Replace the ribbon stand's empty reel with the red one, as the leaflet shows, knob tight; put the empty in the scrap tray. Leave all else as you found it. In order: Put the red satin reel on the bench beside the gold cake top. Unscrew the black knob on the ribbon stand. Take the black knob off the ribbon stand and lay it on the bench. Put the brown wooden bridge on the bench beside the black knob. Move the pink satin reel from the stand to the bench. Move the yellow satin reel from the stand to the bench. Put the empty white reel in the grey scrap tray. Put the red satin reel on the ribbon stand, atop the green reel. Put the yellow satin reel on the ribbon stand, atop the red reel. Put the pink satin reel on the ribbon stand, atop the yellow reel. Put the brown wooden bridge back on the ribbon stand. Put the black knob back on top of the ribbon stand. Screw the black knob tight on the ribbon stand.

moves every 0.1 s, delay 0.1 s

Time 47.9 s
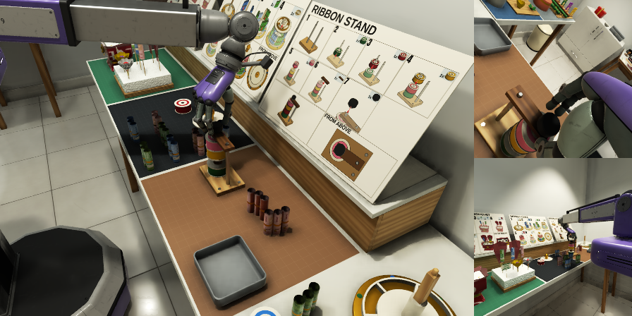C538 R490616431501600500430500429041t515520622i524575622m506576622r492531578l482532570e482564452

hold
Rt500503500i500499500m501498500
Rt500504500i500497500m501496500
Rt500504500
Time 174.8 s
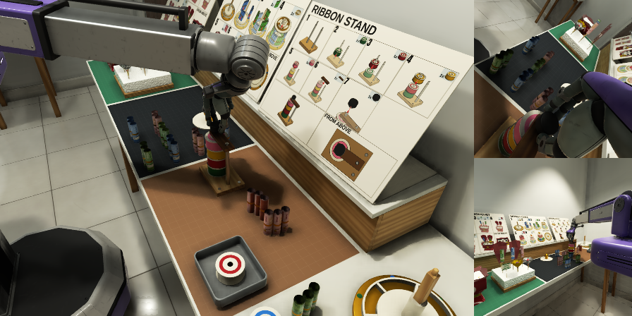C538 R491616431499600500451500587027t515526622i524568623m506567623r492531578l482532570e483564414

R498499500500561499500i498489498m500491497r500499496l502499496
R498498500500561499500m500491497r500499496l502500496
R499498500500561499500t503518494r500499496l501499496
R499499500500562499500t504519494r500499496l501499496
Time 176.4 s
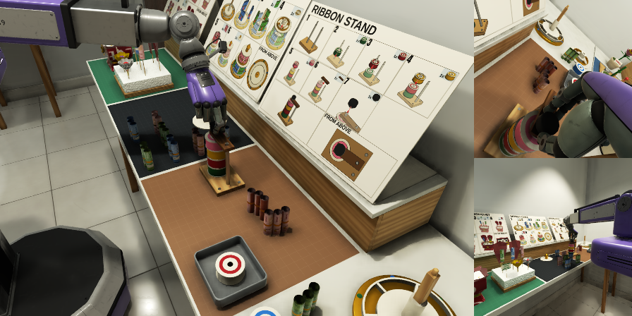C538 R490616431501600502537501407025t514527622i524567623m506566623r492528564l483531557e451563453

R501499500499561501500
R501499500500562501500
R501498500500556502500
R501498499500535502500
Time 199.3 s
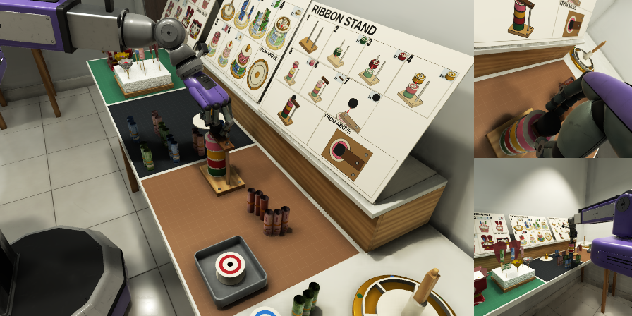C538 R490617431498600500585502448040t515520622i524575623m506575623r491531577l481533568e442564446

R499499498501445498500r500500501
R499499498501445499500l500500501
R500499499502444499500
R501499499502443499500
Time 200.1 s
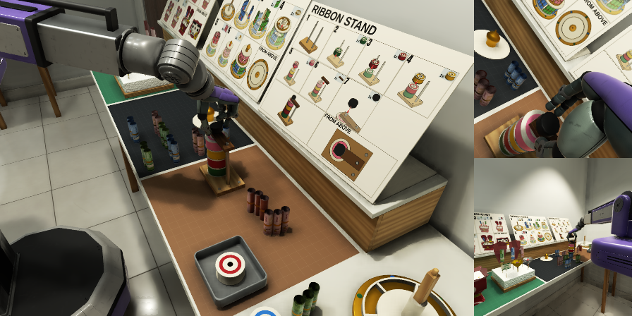C538 R490617431500600499556501583040t515520622i524575623m506575623r491531579l482532570e451564414

R500499499501443501500
R500499499501444501500
R500499500501445501500
R500498500501459501500
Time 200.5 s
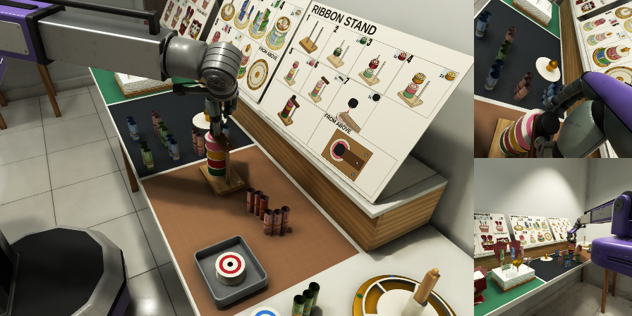C538 R490617430501600499482501598040t515520622i524575623m506575623r491531579l482532570e472564410

hold
R499499499500494501500
hold
R499499500
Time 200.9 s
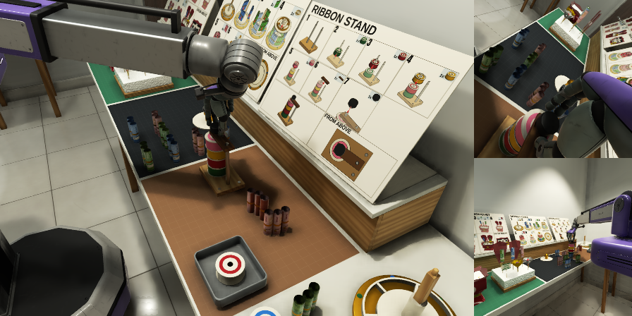C538 R490617431500600500456500590040t515520622i524575623m506575623r491531579l482532570e481564413

hold
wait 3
Rt500502501i500496500m500497500
Rt500504501i500494500m500495500
Rt500504500i500493500m500495500
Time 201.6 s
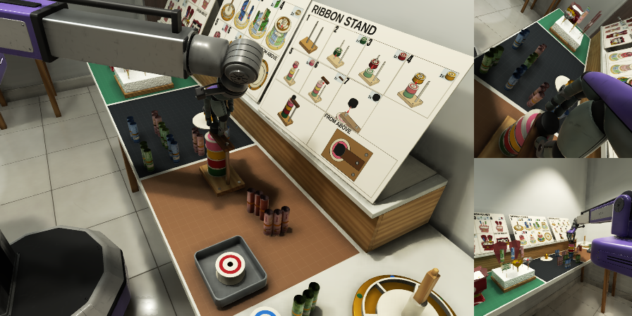C538 R490617431500600500456500590038t515521622i524573623m506574623r491531579l482532570e481564413

Rt500505500i500493500m500495500
Rt500505500m500495500
R499499500i500499500m500495500
Rt499500500m500494500
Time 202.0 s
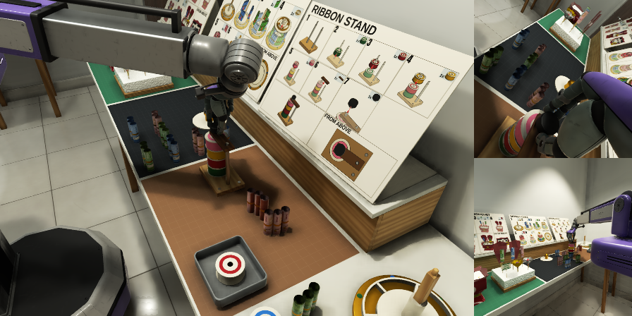C538 R490616431500600500456500590028t515525622i524568624m506568623r491531579l482532570e481564413

R499499500t501513496i499489498m500494498r500499498l501500499
Rt503529488i498480495m500487494r500499496l501499497
Rt504534484i497478494m499484492l502499496
R499499499500507500500t504533485r500499496l502499496
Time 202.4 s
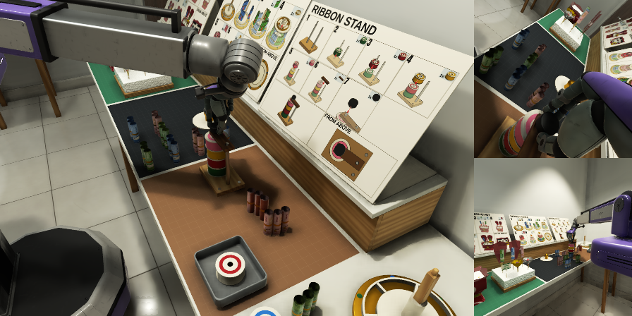C538 R490617431500600500456500590024t515527622i525566623m506566623r491531577l482532568e481564413

R499498500500526500500t504534485i496478494m499484493r500499496l502500496
R499498500500544500500t505534484m500483492r500499496l501499496
R499498500500553500500t505536482i495477493r500499496l501499496
R499498500500555499500t507540478i494476492m500481491r500499496l501499496
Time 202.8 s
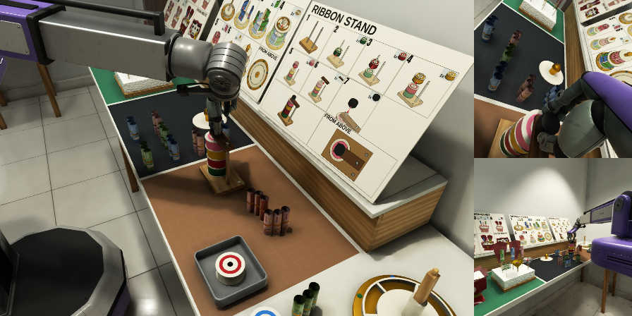C538 R490617431499600500495500600022t514528622i526564623m505565622r492530573l484531563e474565410

R499497500500556499500t508544475i495474491m500479490r500499496
R499497500499556499500t507544474r500499496l500500498
R499498500499555500500i500471490r500499496l500501498
R498497500499555499500r500500496
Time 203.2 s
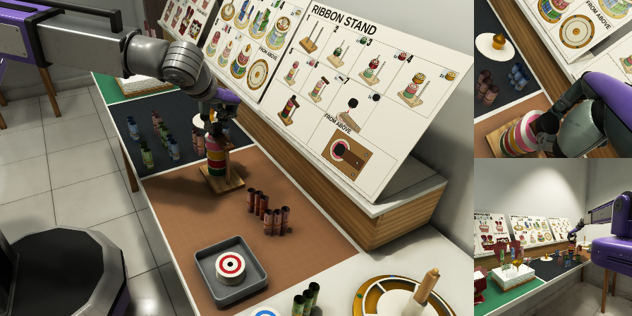C538 R490617431499600500566501575023t516527622i517566623m507564622r492528569l484530559e453564413

R497497501499556499500r500500496l500501499
R497497502499555499500
R497497502499555500500
R498497502499555500500t511544474i497473491m495478489r500500497
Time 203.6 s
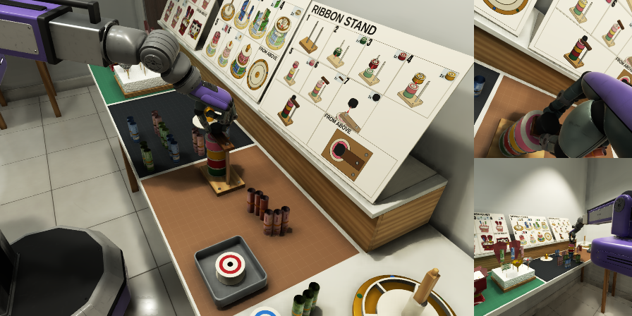C538 R490617431499600501600501508022t511528622i523565623m510565622r492528566l483531557e439564426

R498497502499555500500
R498497501498555500500
R498496501498556501500i504470490m500480490r500501498l501500500
R499496501498554501500i504470490m501482491
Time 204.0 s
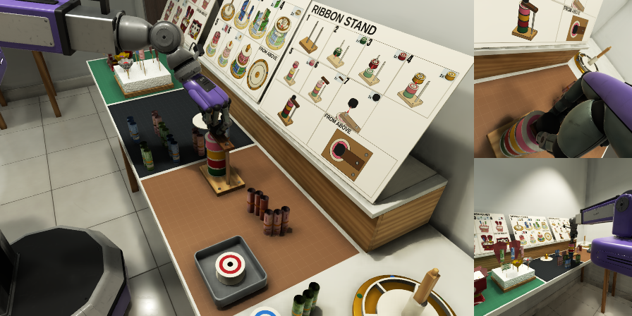C538 R490617431500600502578501437022t516527622i516566623m505563622r492528564l483531557e440564443

R499496502499545501500
R500496502499534501500i499472491m497480490
R500496502499519501500i496474491m496478489
hold
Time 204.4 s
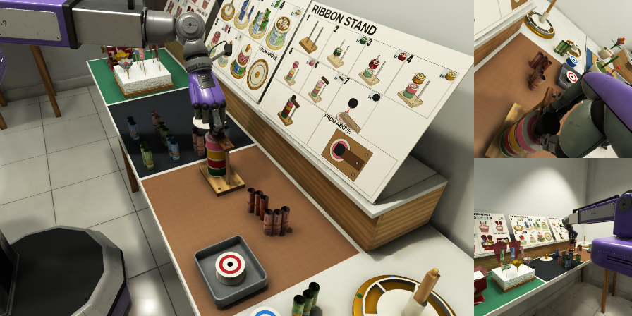C538 R490617431501600501532500405021t510528622i522565623m503563622r492529564l483531556e451564454

Rt514544473i498472490m504485492
Ri493474491m506488494
hold
R503496501500508501500t512542474i493471490m503486493
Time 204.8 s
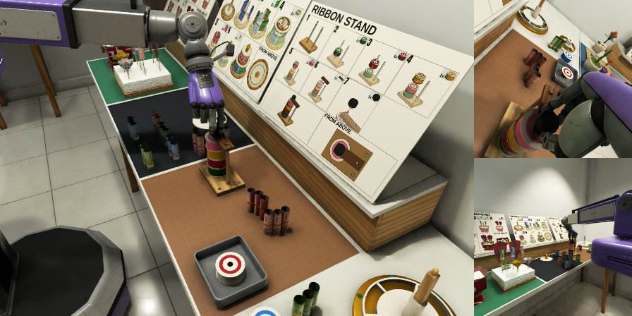C538 R489617431501600500529500404019t512530621i529565623m504561621r492529564l483531556e452565455

R504496501500521501500t510541476i489475492m500482491
R504496501500528500500
R502496501500529500500i495472490m500481490
R501495501500520501500
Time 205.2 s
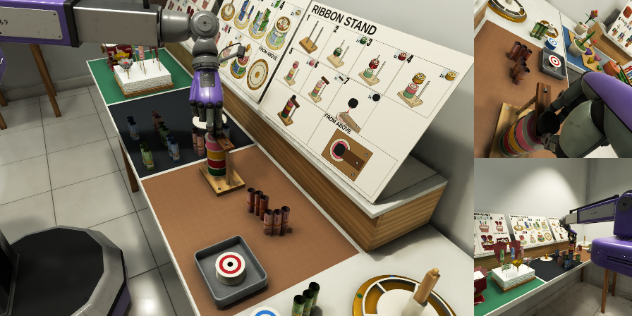C538 R490617431501600500502500400020t509529621i522566623m502562621r492529564l483531556e459565457

hold
Rt512541476i489477492
hold
R502495501500500500500
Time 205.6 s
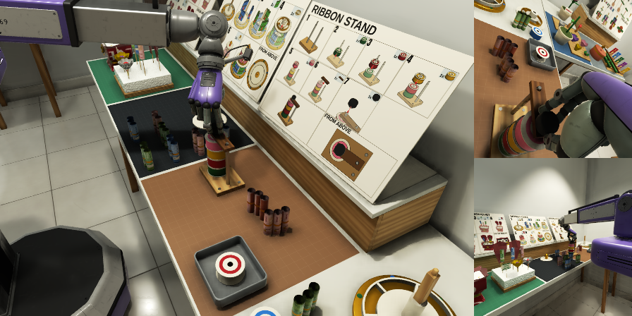C538 R489617431500600500488500401017t506531620i529563623m504562621r492529564l483531556e464565457

Rt515540477i492474491
hold
Rt510528488i494483495m501487494
Rt502507498i493498500m500497499r500500499
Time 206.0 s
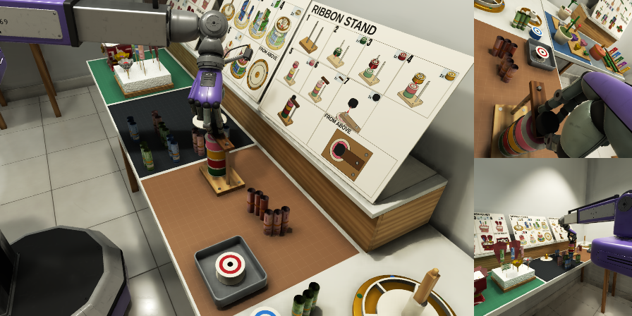C538 R489617431501600499488500401016t506531620i532561622m505562621r492529564l483531556e464565457

Rt500499500i495504501m499501500r500500499
R502496500501500501500r499500500
R501496500t501500499i499501500m500500499r499500500
Rt501500500i499501500r500500499
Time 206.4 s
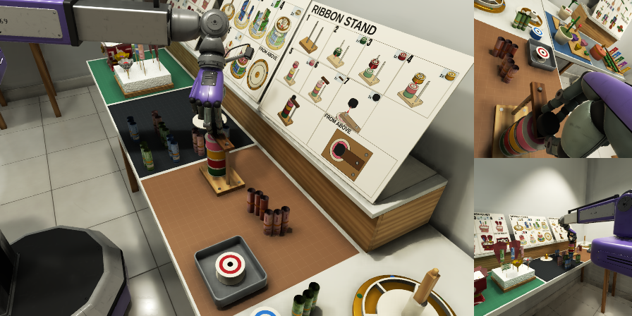C538 R490617431501600500487500401023t504528621i527566623m503566622r492529564l483531556e465564457

Rt501497499i500504499m500502499r500500499
R499498500500501500500t505493501i499510500m501507500r500500503l500499504
R499495500500499500500t509490501i498510499m502512500r499501507l499500509
R499487500500493500500t508490501i497509499m503514500r499501505l500500507
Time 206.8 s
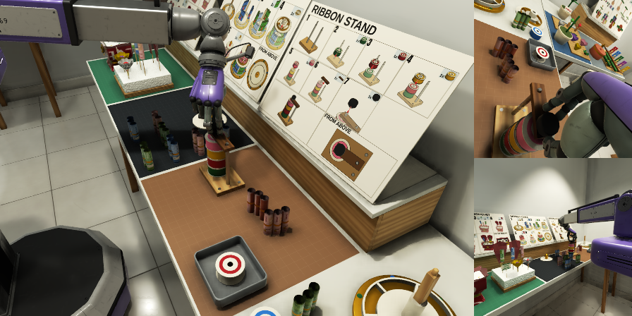C538 R490616431501600500487500401033t507524621i527573624m504571622r492529566l483530558e465564457

R499478500500487500500t505491501i498507499m502513501r499502509l500502509
R498474500500484500500t502491501i499508499m501511501
R496474499499483500500t501490501i500510500m500510501l500501505
R493472499499481500500t501491500i500509500m500508500r500501502
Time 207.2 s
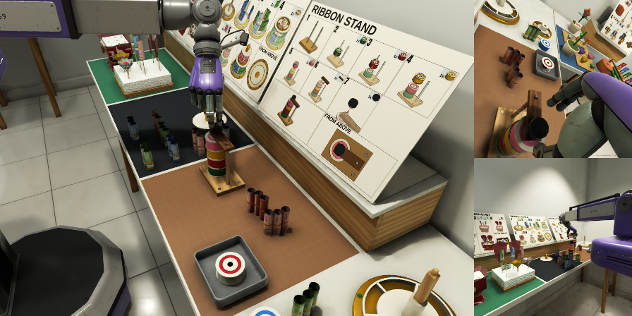C538 R490608431500600500504500400058t514512622i524583623m506587623r491531576l482532568e461558457

R487471500500480500500m500504500l500501502
R477471501500480500500m500501500l500501502
R472475501500482500500m500499500
R474480502500485500500m500498500
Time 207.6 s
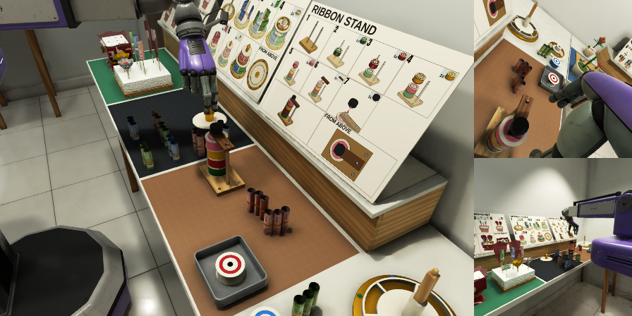C538 R484597432500600500531500405071t515505622i524590623m506593623r491532578l482532570e449549455

R482487501501490500500
R490493500500495500500l500500501
hold
R500499500500500500500
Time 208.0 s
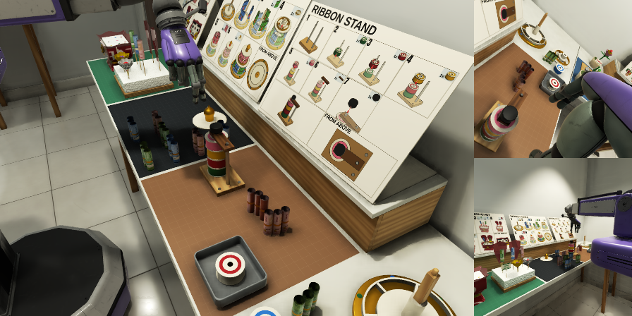C538 R477592432500600500543500410071t515505622i524590623m506591623r491532578l482532570e437544454

hold
hold
hold
hold
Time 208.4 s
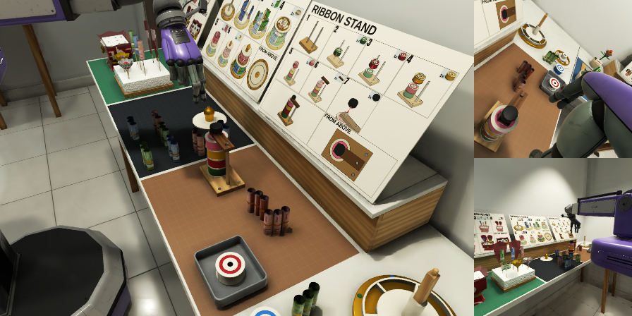C538 R477592432500600500543500410071t515505622i524590623m506591623r491532578l482532570e438544454

R499500499
hold
R500500499
hold
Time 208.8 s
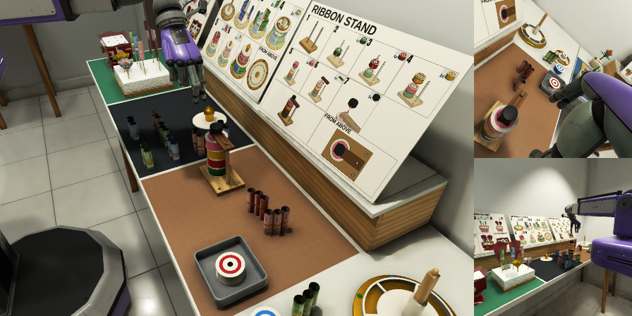C538 R477592432500600500543500410071t515505622i524590623m506591623r491532578l482532570e437544454

hold
hold
hold
hold
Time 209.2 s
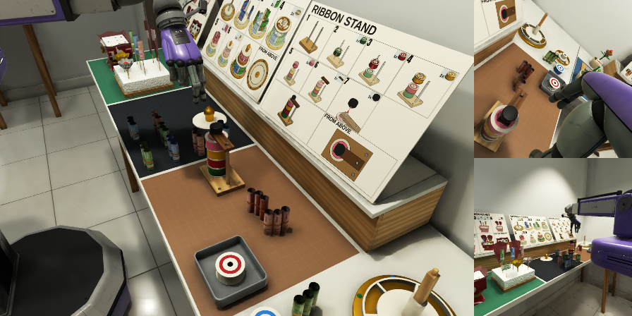C538 R478593432500600500543500410071t515505622i524590623m506591623r491532578l482532570e437544454

done
